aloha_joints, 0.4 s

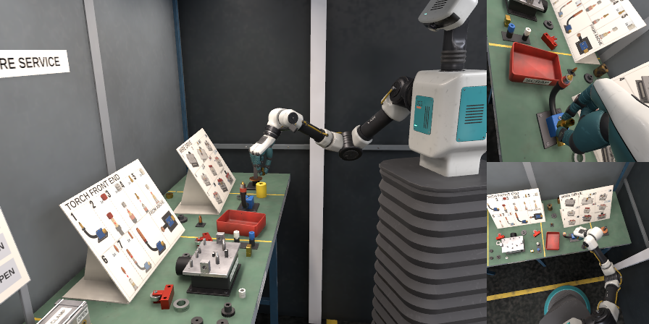R joints 19 41 107 55 -85 -12, 491 -363 156, 0 0 -100, 90 44 0, 2, tips 15 34 124, 16 57 125, 7 44 65, -10 41 58, -21 40 53. Torso joints 456. Base. Camera 775 1044 600, -14 -95 -27, -99 16 -4
[0.326, 0.719, 1.869, 0.955, -1.484, -0.201, 0.02, 0.015, 0.034, 0.124, 0.016, 0.057, 0.125, 0.007, 0.044, 0.065, -0.010, 0.041, 0.058, -0.021, 0.040, 0.053, 0.456, 0.000, 0.000, 0.000]

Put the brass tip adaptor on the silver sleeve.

[0.596, 0.528, 1.630, 0.956, -1.693, -0.554, 0.00, 0.018, 0.049, 0.119, 0.019, 0.043, 0.120, 0.007, 0.044, 0.064, -0.010, 0.042, 0.056, -0.021, 0.041, 0.051, 0.456, 0.000, 0.000, 0.001]
